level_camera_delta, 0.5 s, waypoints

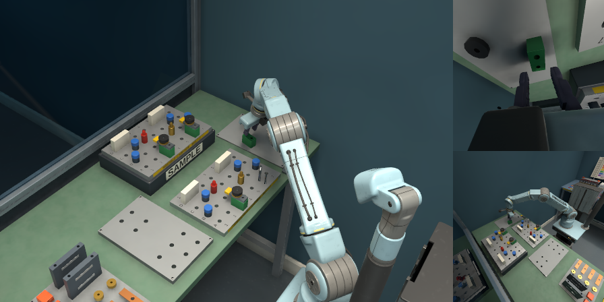R 141 1134 1440, -16 97 18, -73 1 -68, 33. Base. Camera 2070, 2 66 75, 100 -4 0

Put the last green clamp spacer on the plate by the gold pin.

R498509503480500480500
